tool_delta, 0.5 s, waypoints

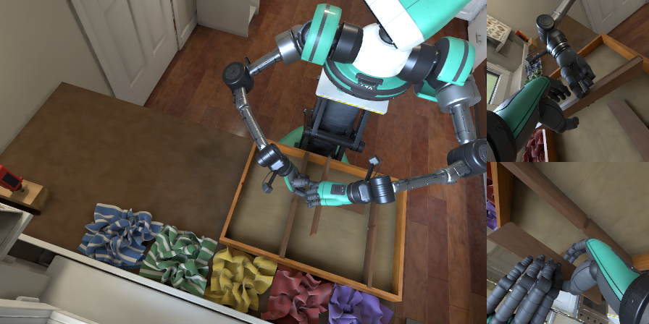R 316 900 381, 95 0 -30, 0 100 0, 44, tips 16 13 124, 23 73 126, 6 73 125, -10 43 56, -22 42 51. L 316 875 344, 0 100 0, 95 0 -30, 49, tips 15 -15 124, 21 -79 125, 4 -79 125, -12 -80 122, -28 -82 109. Base. Camera 1764, 6 88 47, 100 -7 0

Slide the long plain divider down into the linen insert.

R500500500500500500485t501528494i499487497m500487495r500500500l501499501 L500500512500500500501t500500500i500500500m500499500r500500500l500499500 B500500500
